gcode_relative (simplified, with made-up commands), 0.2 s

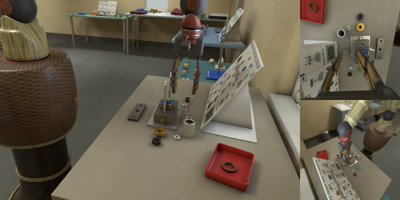R 648 -169 946, 0 0 -100, -96 28 0, 56. Base. Camera 495 -913 1263, 4 89 -44, 100 -3 3

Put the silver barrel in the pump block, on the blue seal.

G91 G1 X8.3 Y-35.7 Z-11.3
